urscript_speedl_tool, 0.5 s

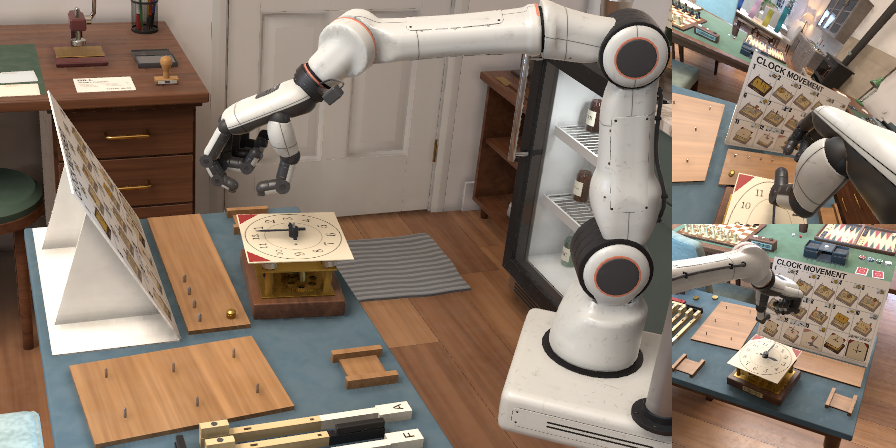R -93 719 1523, -6 99 -9, -99 -6 8, 13, tips 24 43 154, 25 91 157, 9 62 105, -14 57 94, -30 55 85. Base. Camera 913, 3 45 89, 100 -7 0

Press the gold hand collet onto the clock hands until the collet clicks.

speedl(in_tool([0.034, 0.019, 0.029, 0.07, 0.05, -0.72]), a=5)
rq_move(232)
set_thumb([0.000, 0.000, 0.000])
set_index([0.000, 0.000, 0.000])
set_middle([0.000, 0.000, 0.000])
set_ring([0.000, 0.000, 0.000])
set_little([0.000, 0.000, 0.000])
set_base([0.000, 0.000, 0.000])
